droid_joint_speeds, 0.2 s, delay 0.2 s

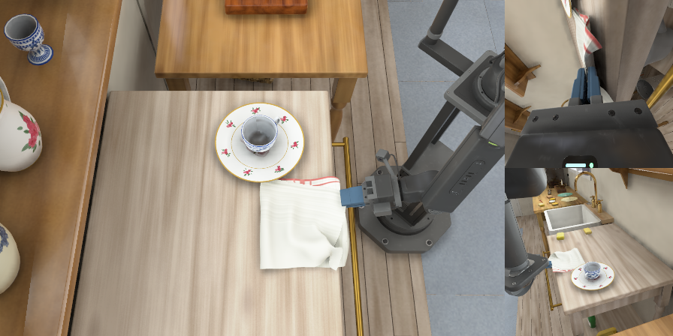R joints -10 45 115 59 -61 -108, 471 -82 37, 71 -64 -30, -22 21 -95, 3. Camera 862 46 1039, -27 -30 -92, -72 70 -2

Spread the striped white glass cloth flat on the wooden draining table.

[-0.01, 0.03, 0.00, -0.01, -0.04, 0.02, 1.00]
